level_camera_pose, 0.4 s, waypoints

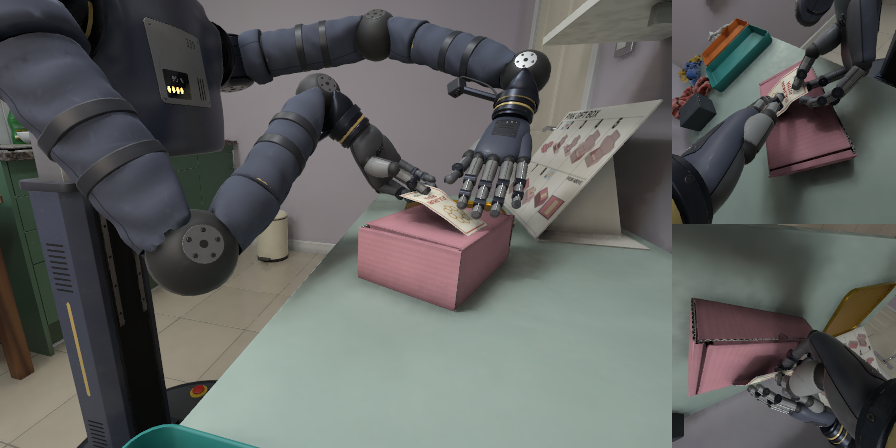R 135 94 518, 76 29 -58, 23 71 66, 2, tips 14 40 123, 21 49 125, 4 66 125, -12 62 121, -29 69 111. L 236 113 545, -4 99 16, 50 -12 86, 30, tips 55 -104 74, 27 -143 96, 4 -153 102, -17 -144 97, -40 -122 87. Base. Camera 1011, 0 27 96, 100 -1 0
R534523379576529442523571566002t500500500i500500500m500500500r500500500l500500500 L559528386496599516550488586030t500500500i500500500m500500500r500500500l500500500 B500500500

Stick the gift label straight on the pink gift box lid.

R534523379576529442523571566000t502505499i499495498 L558532387496599516550488586030t501500500l499498497
